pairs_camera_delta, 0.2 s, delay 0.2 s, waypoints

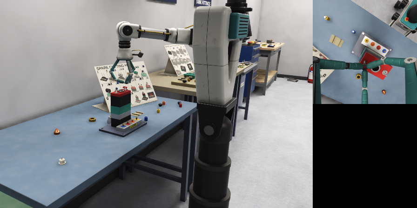R -163 -89 1444, -2 96 29, -49 25 -84, 11, tips 0 -11 167, 11 6 168, -10 5 168. Base. Camera 548, 3 -96 -29

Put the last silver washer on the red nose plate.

position x=-1 y=+11 z=+3 rotation rx=-0.4 ry=+0.5 rz=+0.2 grip=-11 thumb thumb_x=+0 thumb_y=+6 thumb_z=-3 index index_x=-9 index_y=-3 index_z=-4 middle middle_x=+10 middle_y=-5 middle_z=-6 | base forward=+0 left=-1 turn_left=+0.0
